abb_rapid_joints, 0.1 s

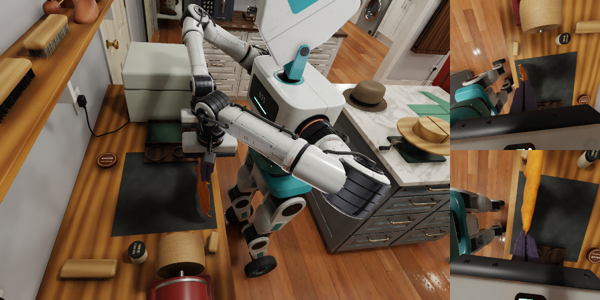R joints 121 16 -109 111 -65 67 6, 355 0 168, 1 8 -100, 99 -17 0, 3. L joints 135 48 -115 112 124 -85 137, 387 194 264, -1 -10 -100, 99 -16 0, 2. Torso joints 400. Base. Camera 529 623 830, -29 -65 -71, -95 30 11
T_ROB_R: MoveAbsJ [120.6,15.6,-109.1,111.0,-65.4,66.7,6.2], vmax, fine, tool0;
T_ROB_R: g_MoveTo 2.5;
T_ROB_L: MoveAbsJ [135.0,48.3,-115.1,111.7,124.0,-85.3,137.5], vmax, fine, tool0;
T_ROB_L: g_MoveTo 2.3;
Set_torso [399.8];
Set_base [0.0,0.0,0.0];

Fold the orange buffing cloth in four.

T_ROB_R: MoveAbsJ [119.5,15.4,-110.1,110.7,-66.6,65.9,6.0], vmax, fine, tool0;
T_ROB_R: g_MoveTo 0.0;
T_ROB_L: MoveAbsJ [133.6,48.0,-115.6,111.6,122.8,-84.1,137.3], vmax, fine, tool0;
T_ROB_L: g_MoveTo 4.3;
